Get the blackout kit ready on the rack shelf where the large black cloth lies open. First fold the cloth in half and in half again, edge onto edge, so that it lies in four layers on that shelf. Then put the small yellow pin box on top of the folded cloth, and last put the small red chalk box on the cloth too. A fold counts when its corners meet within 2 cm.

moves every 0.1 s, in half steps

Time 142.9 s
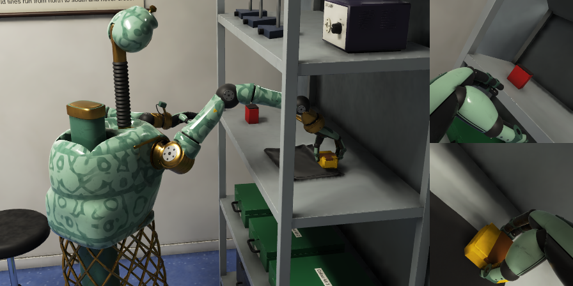C521 R584659642500600500599500517044t512508604i517565605m503565605e507608633 L484661739593518469468500405069t512502605i517420606m503420605e382649728

R503508495
R503506495
R502506497
R502508497
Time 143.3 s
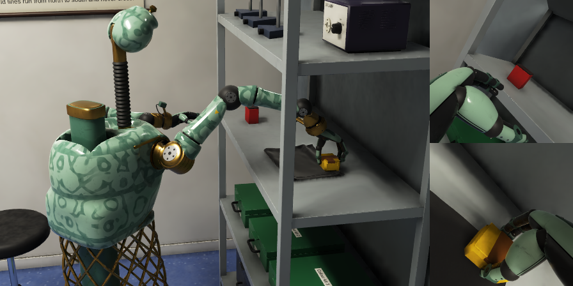C521 R586661641500600500599500517044t512508604i517565605m503565605e508609632 L484661739593518469468500405069t512502605i517420606m503420605e382649728

R502508497
R499508497
R497508498
R497508498
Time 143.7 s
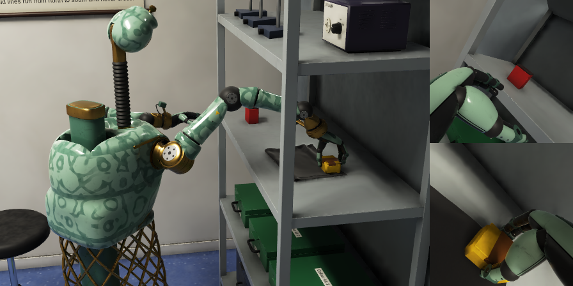C521 R586663641500600500599500517044t512508604i517565605m503565605e509609632 L484661739593518469468500405069t512502605i517420606m503420605e382649728

hold
R500506500
R500502500
hold
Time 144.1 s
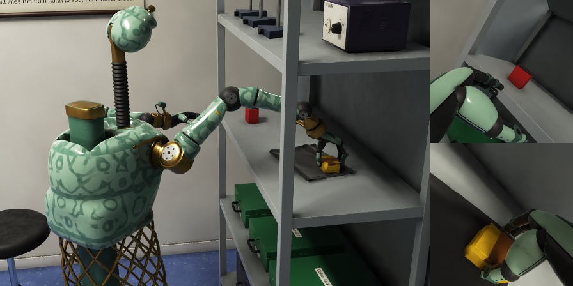C521 R586663641500600500599500517044t511508604i517564605m503565605e510610632 L484661740593518469468500405069t512502605i517420606m503420605e382649728

hold
R499502497t503521497m501493499
hold
hold
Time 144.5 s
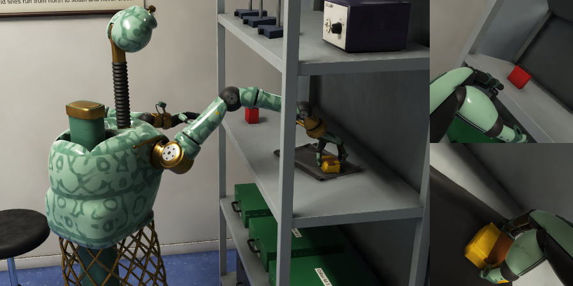C521 R586663641500600500599500517044t512508604i518564605m504565605e510610632 L484661739593518469468500405069t512502605i517420606m503420605e382649728

hold
hold
hold
hold
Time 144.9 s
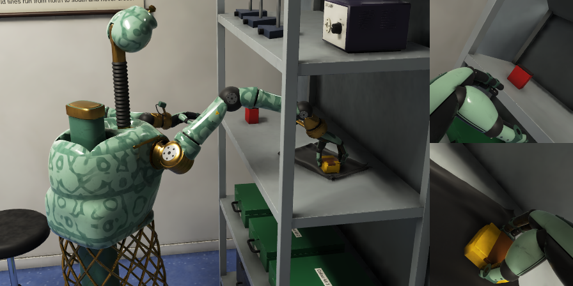C521 R586663641500600500599500517044t512508604i518564605m504565605e510610632 L484661739593518469468500405069t512502605i517420606m503420605e382649728

hold
hold
hold
hold
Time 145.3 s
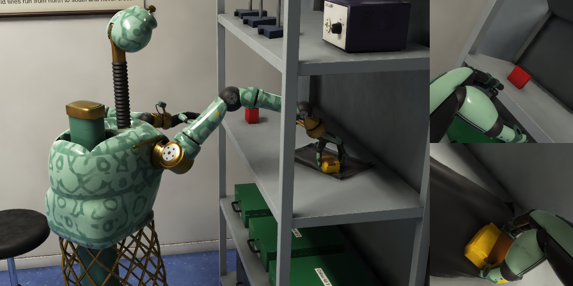C521 R586663641500600500599500517044t512508604i518564605m504565605e510610632 L484661739593518469468500405069t512502605i517420606m503420605e382649728

hold
hold
hold
hold
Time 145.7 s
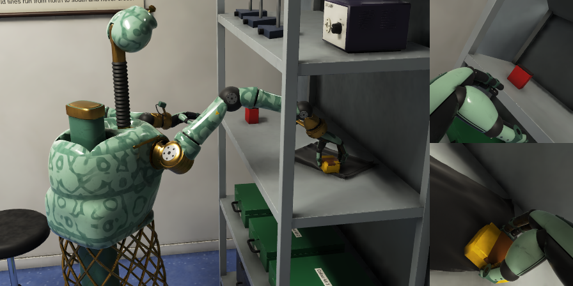C521 R586663641500600500599500517044t513508604i518564605m504565605e510610632 L484661739593518469468500405069t512502605i517420606m503420605e382649728

hold
hold
hold
hold
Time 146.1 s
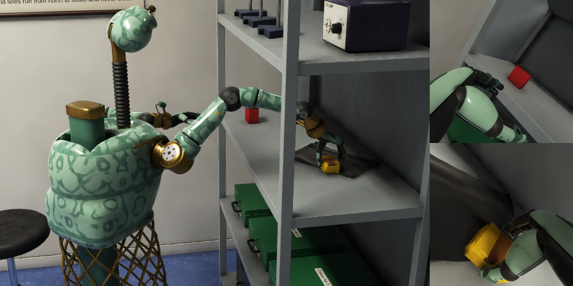C521 R586663641500600500599500517044t513508604i518564605m504565605e510610632 L484661739593518469468500405069t512502605i517420606m503420605e382649728

hold
hold
hold
hold
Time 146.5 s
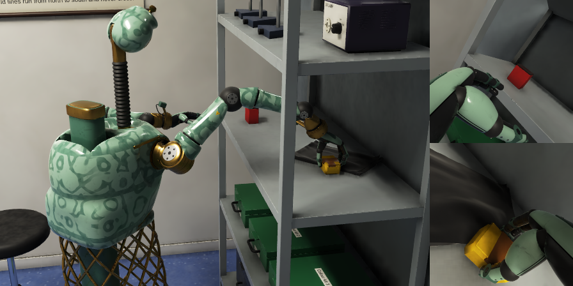C521 R586663641500600500599500517044t513508604i518564605m504565605e510610632 L484661739593518469468500405069t512502605i517420606m503420605e382649728

hold
hold
hold
hold
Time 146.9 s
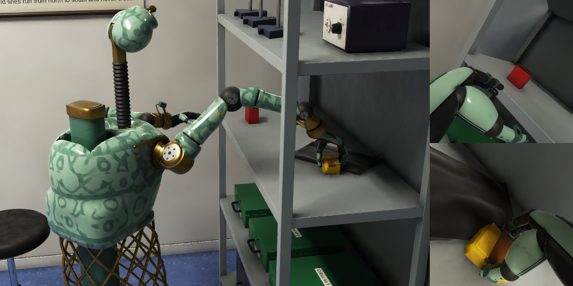C521 R586663641500600500599500517044t513508604i518564605m504565605e510610632 L484661739593518469468500405069t512502605i517420606m503420605e382649728

hold
hold
hold
hold
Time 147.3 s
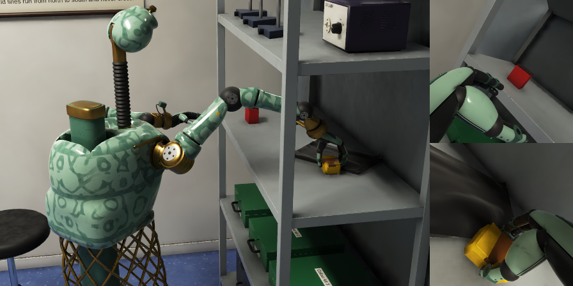C521 R586663641500600500599500517044t513508604i518564605m504565605e510610632 L484661739593518469468500405069t512502605i517420606m503420605e382649728

R497484498
R497468498
R496454500
R496450500
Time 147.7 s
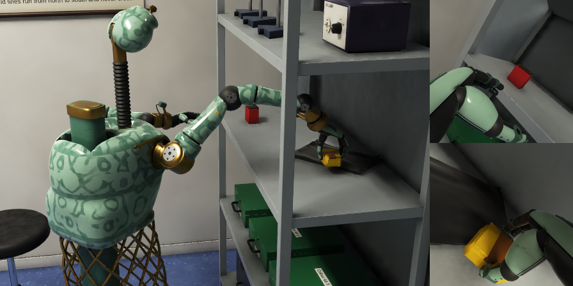C521 R586656641500600500599500517044t513508604i518565605m504565605e509609632 L485661739593518469468500405069t512502605i517420606m503420605e382649728

R497466498
hold
hold
hold
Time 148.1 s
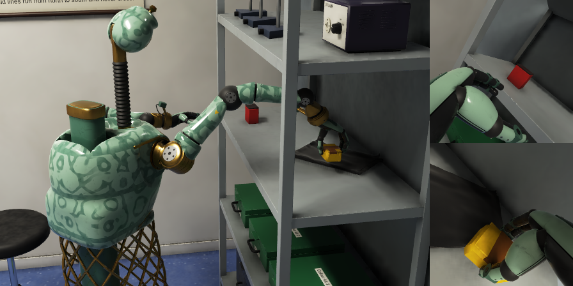C521 R586653640500600500599500517044t513508604i518565605m504565605e509609631 L485661739593518469468500405069t512502605i517420606m503420605e382649728

R486504469502506501500
R476508437502512501500
R472508426500512500500
R474510427500512500500
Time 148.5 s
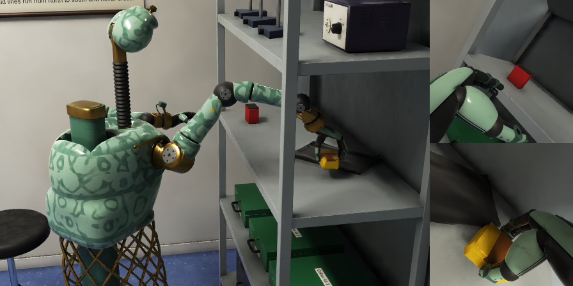C521 R582655628500600501600500509044t513508604i518565605m504565605e505604627 L484661739593518469468500405069t512502605i517420606m503420605e382649728

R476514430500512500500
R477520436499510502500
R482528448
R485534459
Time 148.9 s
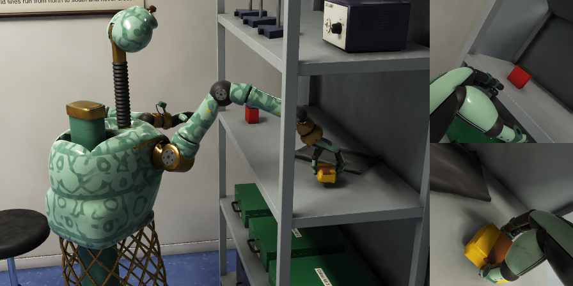C521 R578660615499600501600500504044t513508604i518565605m504565605e503602620 L484661739593518469468500405069t512502605i517420606m503420605e382649728

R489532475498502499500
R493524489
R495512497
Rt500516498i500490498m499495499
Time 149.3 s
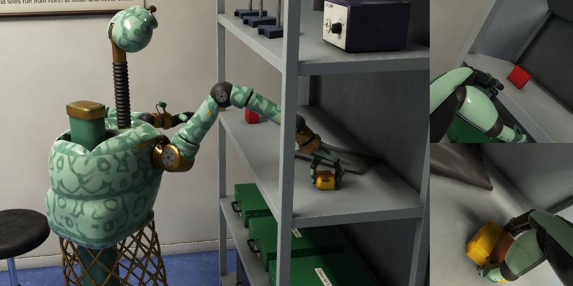C521 R578664612500600500600500503044t513508604i517565605m504565605e504602617 L484661739593518469468500405069t512502605i517420606m503420605e382649728

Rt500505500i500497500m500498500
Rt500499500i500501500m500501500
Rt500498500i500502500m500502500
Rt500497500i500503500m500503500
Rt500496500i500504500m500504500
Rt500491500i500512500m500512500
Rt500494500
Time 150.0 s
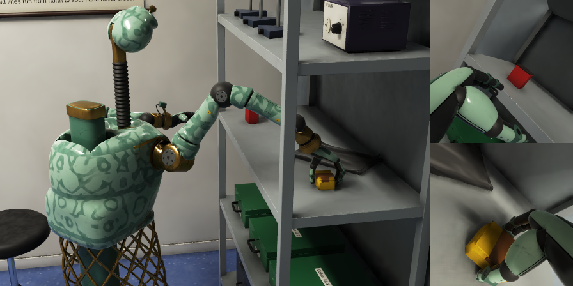C521 R578664612500600500600500503057t513502604i518572606m504571606e504602617 L484661739593518469468500405069t512502605i517420606m503420605e382649728

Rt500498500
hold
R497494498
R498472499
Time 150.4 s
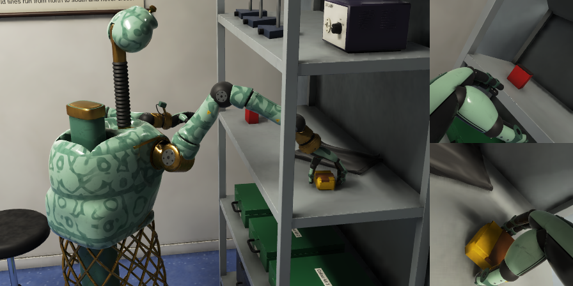C521 R578664612500600500600500503067t513499604i518579605m503579606e504602617 L484661739593518469468500405069t512502605i517420606m503420605e382649728

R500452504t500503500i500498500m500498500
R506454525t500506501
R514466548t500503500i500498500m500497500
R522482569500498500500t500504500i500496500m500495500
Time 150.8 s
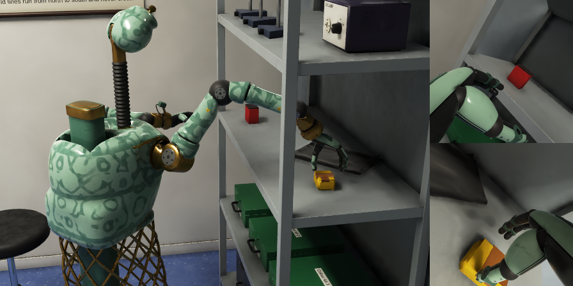C521 R580655618500600500600500503061t513503605i517577605m503577606e503602622 L484661739593518469468500405069t512502605i517420606m503420605e382649728

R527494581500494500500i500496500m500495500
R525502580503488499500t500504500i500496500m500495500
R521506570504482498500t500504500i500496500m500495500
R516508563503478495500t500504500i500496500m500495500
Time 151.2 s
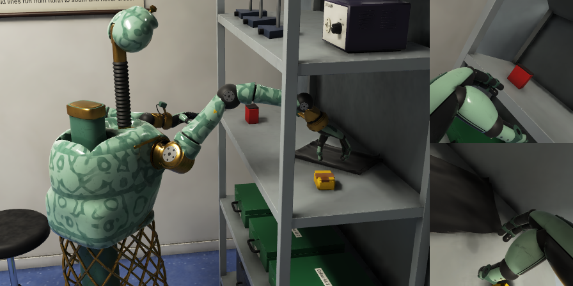C521 R586655635500600500599500511052t513507605i517572605m504571606e508607629 L485661739593518469468500405069t512502605i517420606m503420605e382649728

R516508560503476495500t500504500i500495500m500495500
R516508560504474498500t500504500i500495500m500495500
R516510563504474498500t500504500i500495500m500494500
R516510563502476497500t500504500i500495500m500495500
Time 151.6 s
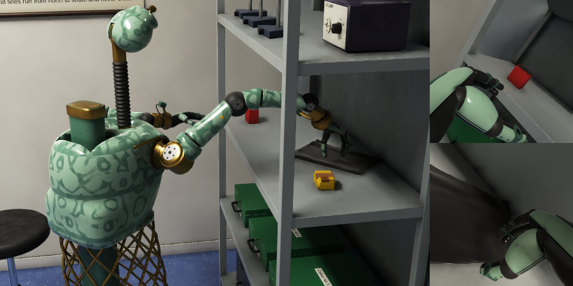C521 R590658649501600502595498530042t513511605i517566605m504565606e514614631 L484661739593518469468500405069t512502605i517420606m503420605e382649728

R515508557502478497500t500504500i500495500
R508504535502486497500t500504500
Rt500500499i500499500m500499500
Rt500505499i500496499m500497499
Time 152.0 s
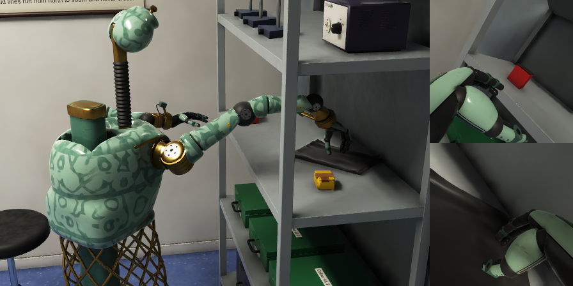C521 R593659657502600503592497540034t513515605i517562605m504561606e518621632 L485661739593518469468500405069t512502605i517420606m503420605e382649728

Rt500502500i500499500m500499500
Rt500505500i500496500m500498500
Rt500500501i500501500m500501500
R494502499
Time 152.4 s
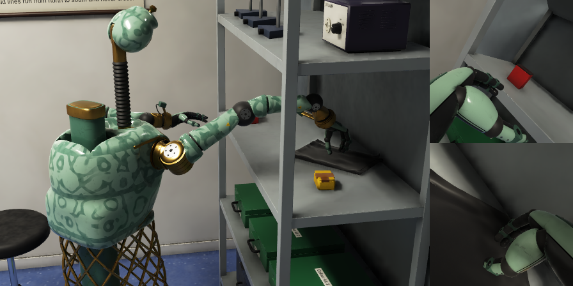C521 R593659657502600503592497540028t513519604i517559605m504560605e518621632 L484661739593518469468500405069t512502605i517420606m503420605e382649728

Rt500499500
R492500498500498500500
hold
hold
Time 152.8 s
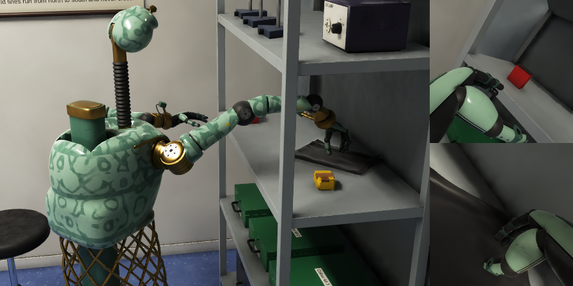C521 R593659657502600503591497540030t513518604i517561605m504561605e518620632 L484661739593518469468500405069t512502605i517420606m503420605e382649728

hold
R504514500
R512528503
R508530502
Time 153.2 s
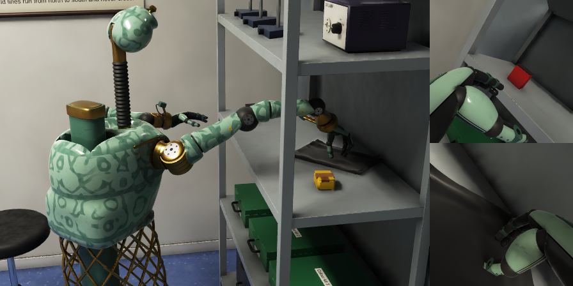C521 R595663658502600503591497540031t513518604i517561605m504561605e520625632 L484661739593518469468500405069t512502605i517420606m503420605e382649728

R498522499
R494510499501502498500
R489502498
R480500502
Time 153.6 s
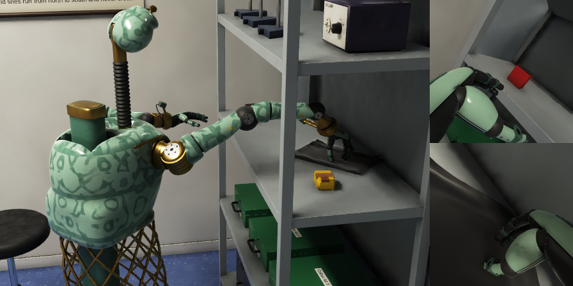C521 R595665658503600503592496540031t513518604i517561605m504561605e520624632 L484661739593518469468500405069t512502605i517420606m503420605e382649728

R469500505500504500500
R459500506500510500500e465460528
R453498505500516500500
R449498505500522500500
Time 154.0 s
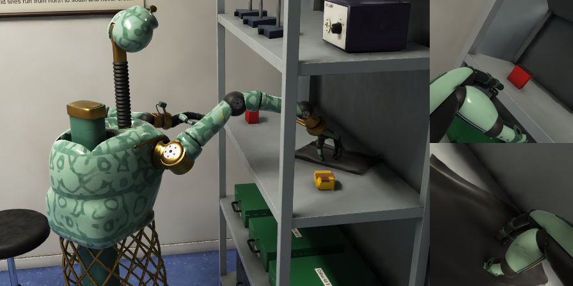C521 R587665659503600503595496531030t513518604i517561605m504561605e512614637 L484661739593518469468500405069t512502605i517420606m503420605e382649728

R448500506499524502500
R448500506499524502500
R448498506499524502500
R448500506499524502500
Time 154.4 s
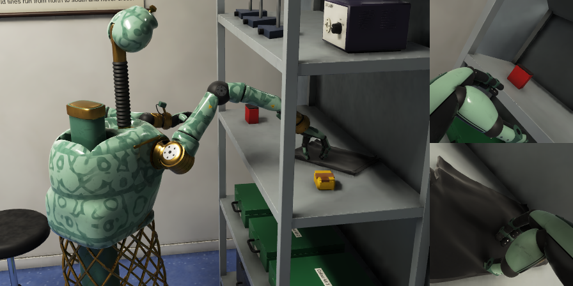C521 R576665661504600502599496513030t513518604i517561605m504561605e501608645 L484661739593518469468500405069t512502605i517420606m503420605e382649728

R449500507500522500500
R450500506500522500500
R450498506501524503500
R450500506501524503500
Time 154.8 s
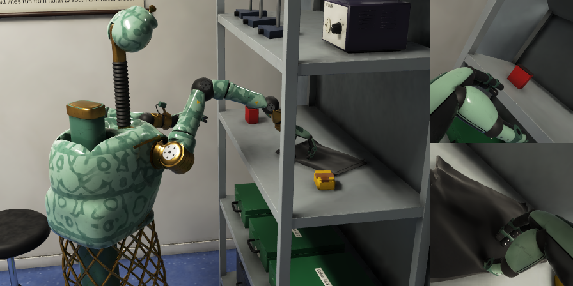C521 R565665663504600502600496495030t513518604i517561605m504561605e489608653 L484661739593518469468500405069t512502605i517420606m503420605e382649728

R453500505499522502500
R471500502500514500500
R489498498
R500480493
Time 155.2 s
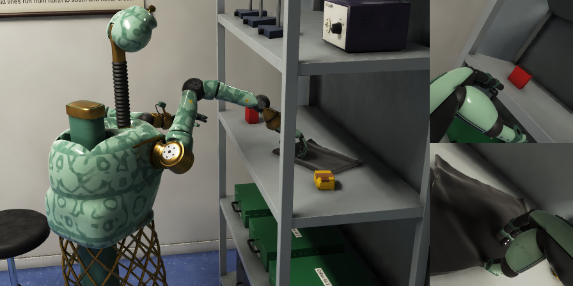C521 R560664664504600502599496486030t513518604i517561605m504561605e482609658 L484661740593518469468500405069t512502605i517420606m503420605e382649728

R506460482t500495500i500504500m500505500
R511456458i500505500
R516464433
R521472417499498502500t500493500i500506500m500506500
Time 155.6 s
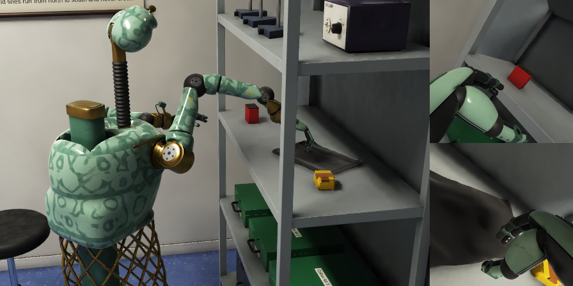C521 R563655653504600502599496487040t513513604i517566605m504566605e483605652 L484661740593517469468500405069t512502605i517420606m503420605e382649728

R524480412499496502500t500496500i500503500m500503500
R525490415499494502500t500494500i500506500m500506500
R522498420499492502500t500497500i500503500m500503500
R520500426497492501500t500495500i500506500m500506500
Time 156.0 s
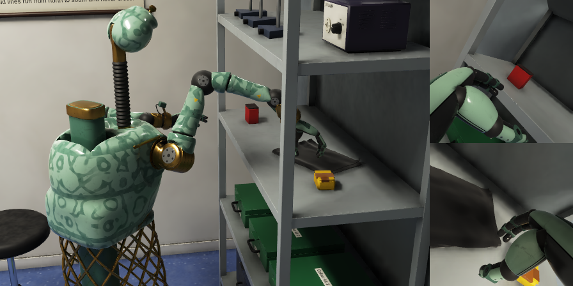C521 R568653635502600502600498492051t513508604i517571605m503571605e490599639 L484661739593518469468500405069t512502605i517420606m503420605e382649728

R520500426497492501500t500497500i500503500m500503500
R520500426499490502500t500495500i500505500m500505500e534500450
R519500428499490502500i500503500m500503500
R519502428499490502500t500495500i500505500m500505500
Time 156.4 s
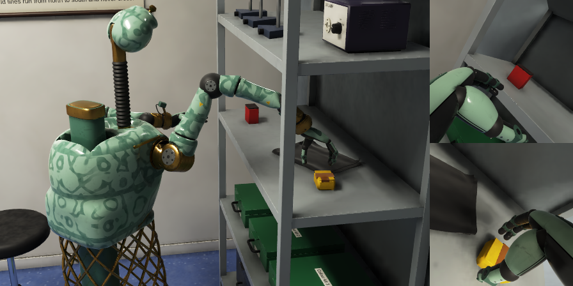C521 R573653619500600501600500499061t513503604i518576605m503576605e496598626 L484661739593518469468500405069t512502605i517420606m503420605e382649728

R519502432497492501500t500496500
R511500458498496499500i500502500
hold
R496498500
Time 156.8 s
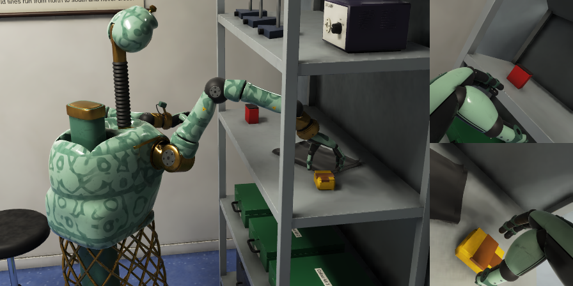C521 R575654612500600501600500502067t512500604i518579605m503579605e500599618 L485661739593518469468500405069t512502605i517420606m503420605e382649728

hold
hold
hold
R499498497
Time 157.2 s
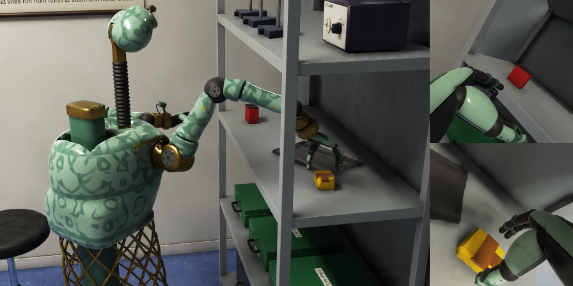C521 R575653612500600500600500502067t512499604i518579605m503579605e500599619 L484661739593518469468500405069t512502605i517420606m503420605e382649728

R501498498
hold
R497498501
hold
hold
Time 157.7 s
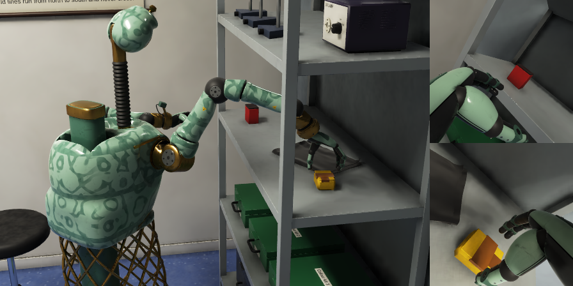C521 R576653612500600500600500502067t512499604i518579605m503579605e500600619 L484661739593518469468500405069t512502605i517420606m503420605e382649728

R498506503486500496500
R498512508470500492500
R497512512464502490500
R498512515464502490500
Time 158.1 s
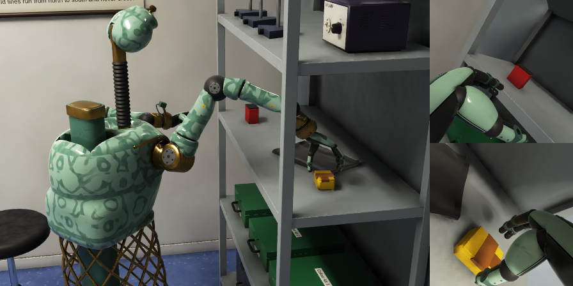C521 R576655613504598482600496502067t512499604i518579605m503579605e499600628 L484661739593518469468500405069t512502605i517420606m503420605e382649728

R499514513466502491500
R498516508467502492500
R497522501472502493500
R499526495476502493500t500501500m500499500
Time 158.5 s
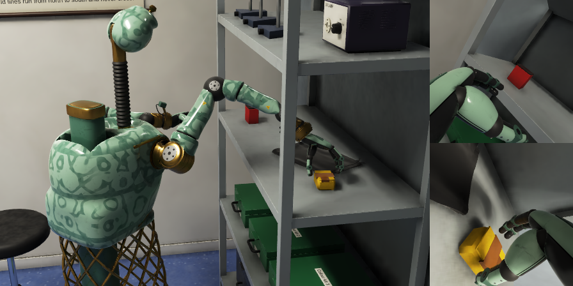C521 R576659614510591459600490502067t512499604i518579605m503579605e498605641 L484661739593518469468500405069t512502605i517420606m503420605e382649728

R498530492478502494500
R498528492482502494500
R497518494490502497500
hold
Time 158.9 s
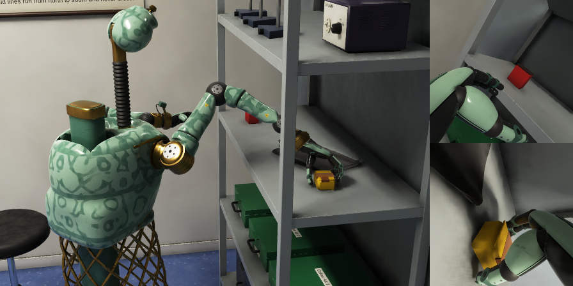C521 R577665613512584447599487502066t513500604i518579605m503578605e500610648 L484661739593518469468500405069t512502605i517420606m503420605e382649728

hold
Rt500504500i500495500m500496500
Rt500505500i500494500m500495500
Rt500505500m500495500
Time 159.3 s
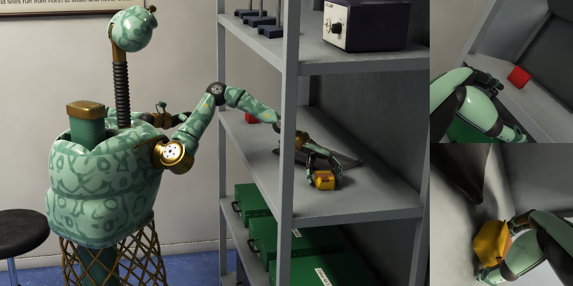C521 R577665613512584447599487502058t513504604i518574605m503575605e500610648 L484661739593518469468500405069t512502605i517420606m503420605e382649728

Rt500505500i500494500m500495500
Rt500505500i500495500m500495500
Rt500505500i500495500m500495500
Rt500505500i500495500m500495500
Rt500499500i500495500m500499500
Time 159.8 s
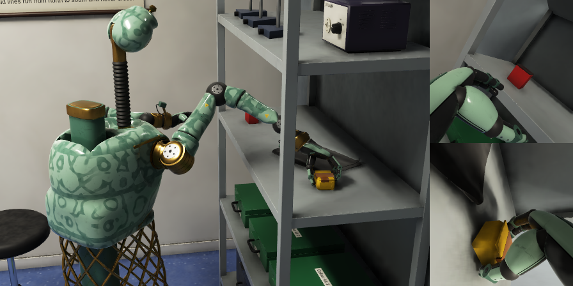C521 R577665613512584447599487502048t513508604i517568605m503569605e500610648 L484661739593518469468500405069t512502605i517420606m503420605e382649728

Rt500505500i500498500m500499500
Rt501513499i500494499m500497499
Rt501521498i500490499m500495499
Rt501520497i500489499m500494499
Rt501520497i500487499m500492499
Ri500487498
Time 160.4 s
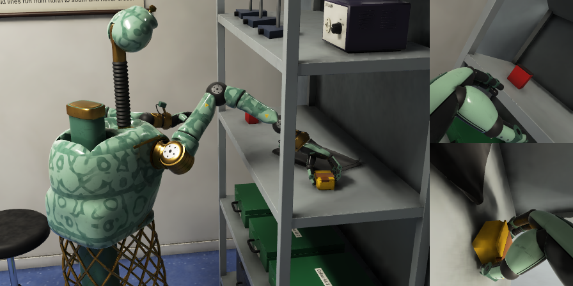C521 R577665613512584447599487502045t513511605i518567606m503569605e500610648 L484661739593518469468500405069t512502605i517420606m503420605e382649728

R498498499
R498488499i499487498
R497476501
R500460507
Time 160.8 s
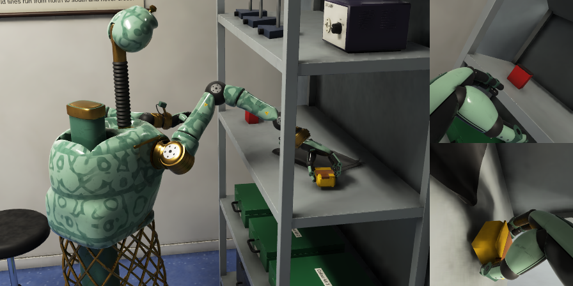C521 R577661613512584447599487502045t513510605i517567605m503568605e499609648 L484661739593518469468500405069t512502605i517420606m503420605e382649728

R504452514
R501468510
hold
hold
R498500499
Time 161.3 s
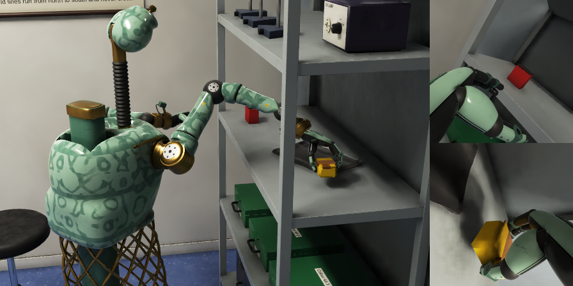C521 R578656615512584447599487502045t513510605i517567605m503568605e498608648 L484661739593518469468500405069t512502605i517420606m503420605e382649728

R500500504500498500500
R512498530500488500500
R525498561498478499500
R531498574498474499500
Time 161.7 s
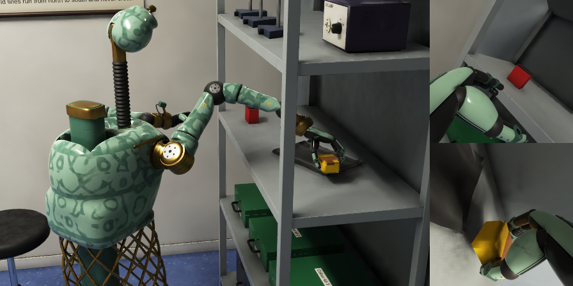C521 R582655624518584448598487513045t513510605i517567605m503568605e498609649 L484661739593518469468500405069t512502605i517420606m503420605e382649728

R533498578501474498500
R532498577501472498500
R531498574501472498500
R531498569503474499500
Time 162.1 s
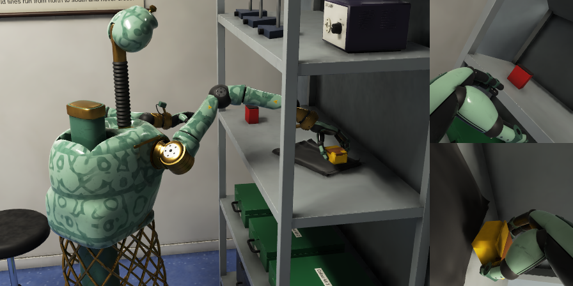C521 R590655641528584453594487532045t513510605i517567605m503568605e502612649 L484661739593518469468500405069t512502605i517420606m503420605e382649728

R530500567500476500500
R529504561500478500500
R529508554501480498500
R527510548501482498500
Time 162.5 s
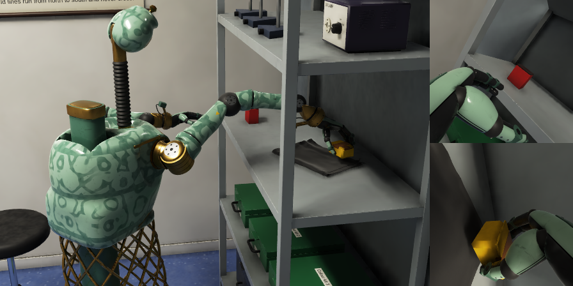C521 R597657655534584457588488546045t513510605i517567605m503568605e508618648 L484661739593518469468500405069t512502605i517420606m503420605e382649728

R524510542501484498500
R512508523501490498500
R501502505
hold
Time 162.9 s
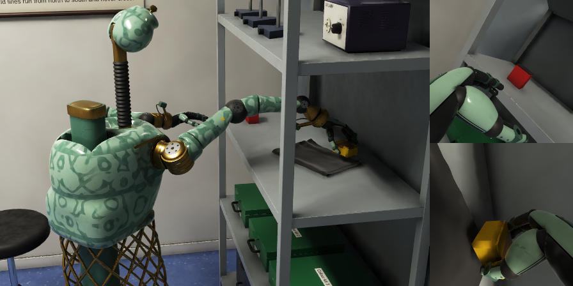C521 R601658659537584460585487551045t513510605i517567605m503568605e513623647 L485661739593518469468500405069t512502605i517420606m503420605e382649728

hold
hold
hold
R494502499
hold
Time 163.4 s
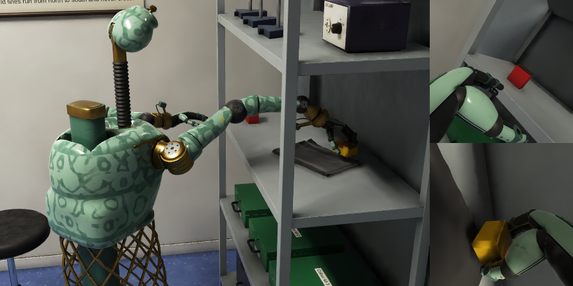C521 R600658660537584460585487551045t513510605i517567605m503568605e513623647 L484661739593518469468500405069t512502605i517420606m503420605e382649728

R492500498
hold
hold
hold
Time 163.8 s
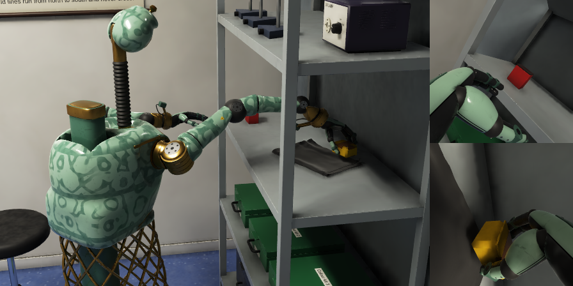C521 R600658660537584460585487551045t513510605i517567605m503568605e512623647 L484661739593518469468500405069t512502605i517420606m503420605e382649728

R494504494502494501500
R495508493502490501500
R499510495
R502510497
